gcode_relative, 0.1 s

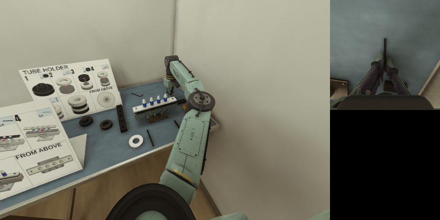R 858 -243 17, 0 0 -100, 32 -95 0, 5. Base. Head -16 43. Camera 235 -23 493, 70 -20 -68, -28 -96 0

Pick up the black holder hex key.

G91 G1 X0.0 Y0.0 Z0.0 A0.0 B0.0 C0.0 S0.0
